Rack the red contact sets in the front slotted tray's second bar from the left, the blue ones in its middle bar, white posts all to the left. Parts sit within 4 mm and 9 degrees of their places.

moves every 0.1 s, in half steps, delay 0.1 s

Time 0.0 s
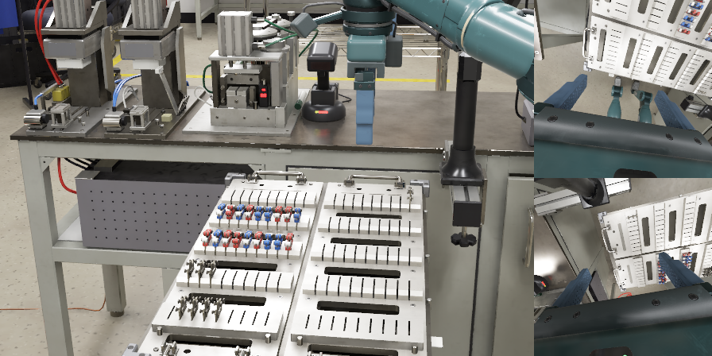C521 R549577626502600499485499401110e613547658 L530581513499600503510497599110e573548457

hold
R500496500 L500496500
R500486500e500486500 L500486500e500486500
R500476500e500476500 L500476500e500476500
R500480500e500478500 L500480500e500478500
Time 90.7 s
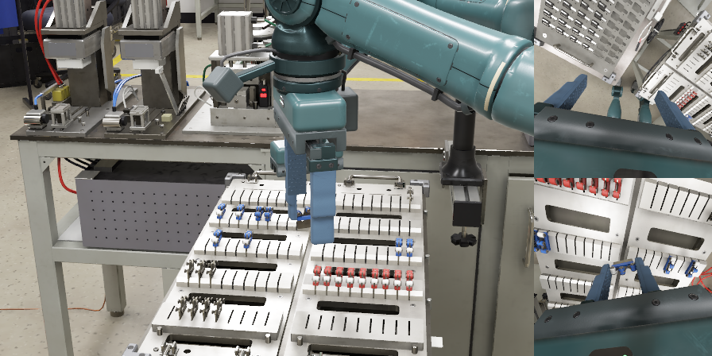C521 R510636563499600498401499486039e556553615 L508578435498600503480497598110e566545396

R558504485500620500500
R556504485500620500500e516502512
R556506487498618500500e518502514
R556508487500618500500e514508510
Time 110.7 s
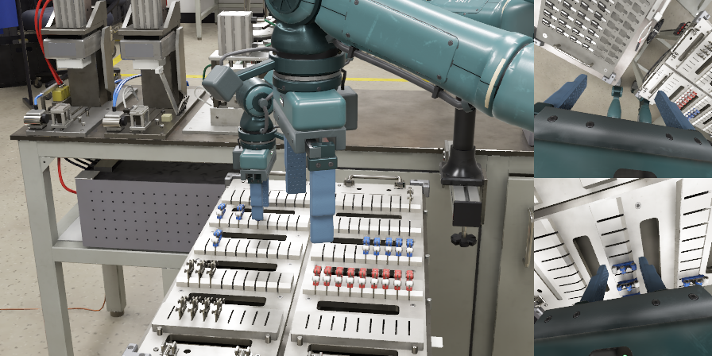C521 R488649596502600499483499401050e553560612 L508578435498600503480497598110e566544396

R500502500
hold
hold
R500500500500500500460
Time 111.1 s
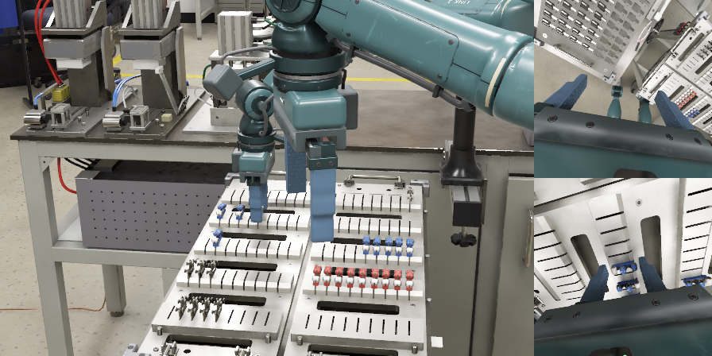C521 R487650596502600499483499401050e553560612 L508577435498600503480497598110e566544396

R500500500500500500460
R500500500500500500460
R500500500500500500490
R500500500500500500490
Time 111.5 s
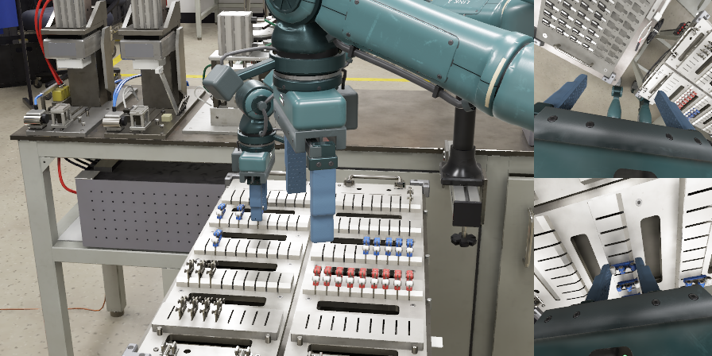C521 R487650596502600499483499401039e553560612 L508577435498600503480497598110e566544396

R500500500500500500490
R500496500
R500480498
R500462498
R502446500
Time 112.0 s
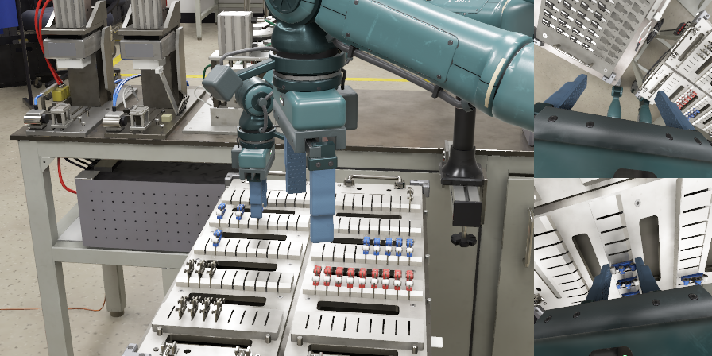C521 R487647596502600499483499401039e554559613 L508577435498600503480497598110e566544396

R506444494500508500500
R512460482500536500500
R521480470500564498500
R529490459500588498500
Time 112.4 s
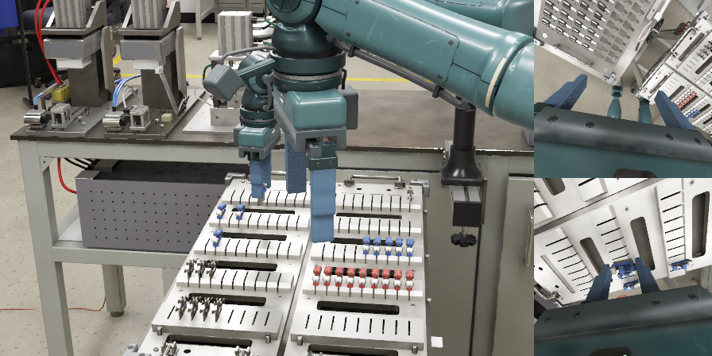C521 R489637593501600499466499406039e557555615 L508577435498600503480497598110e566544396

R535492449500604500500e510484506
R539494445500612500500
R539494445500614500500
R539498447498614500500
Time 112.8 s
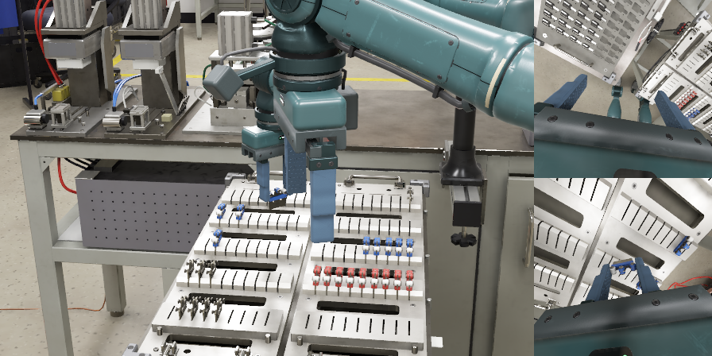C521 R497636583500600498411499455039e559553617 L508577435498600503480497598110e566544396

R537500447498614500500
R539502447500614500500e498492498
R541502447500614500500e496490496
R543504451500612500500
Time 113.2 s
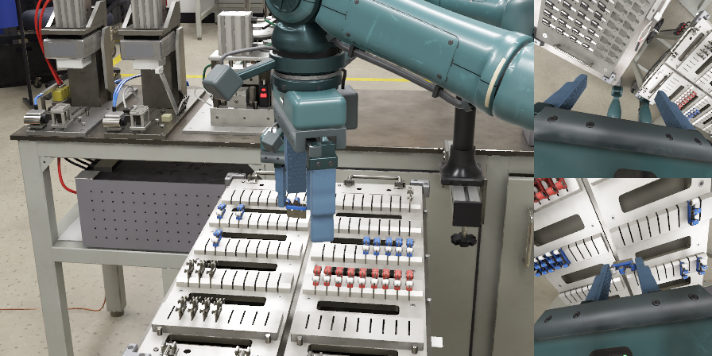C521 R506636572498600499407499536039e559552617 L508577435498600503480497598110e566544396

R547506453498612498500
R549508455498614500500e502516504
R549510459500614500500
R545512467500602500500
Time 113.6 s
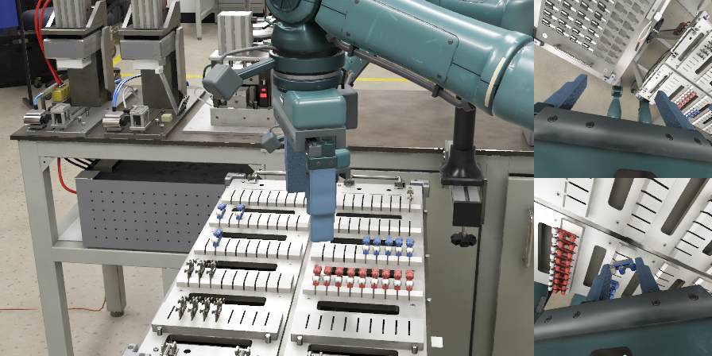C521 R517637562498600500464499593039e559553617 L508577435498600503480497598110e566544396

R539512477500586500500
R536518491500558498500
R534530505
R528532509500506500500
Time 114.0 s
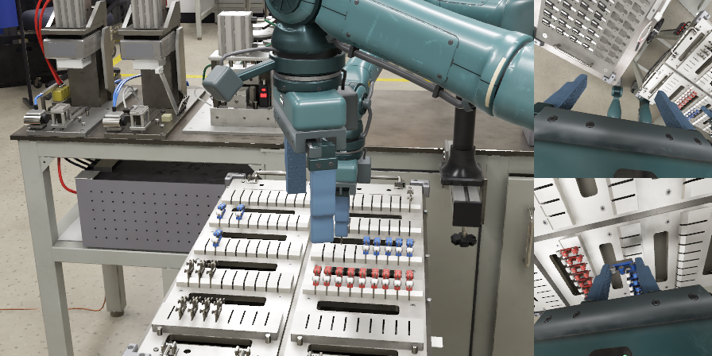C521 R525640558499600501516499599039e559556617 L508577435498600503480497598110e566544396

R516522504
R508512500
R502504500
hold
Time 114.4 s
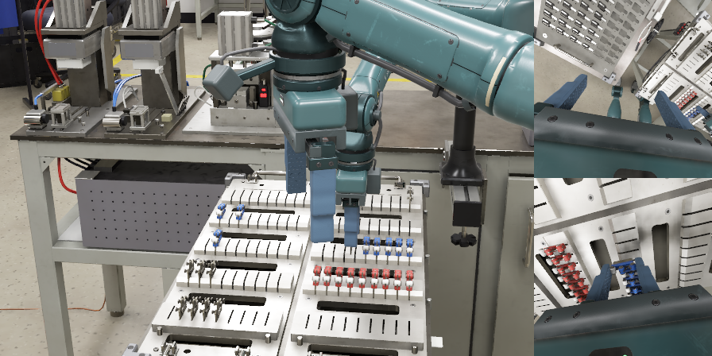C521 R529645559498600501517499599039e560558618 L508577435498600503480497598110e566544396

hold
R502504502
R506508502
R508508504
R508506508
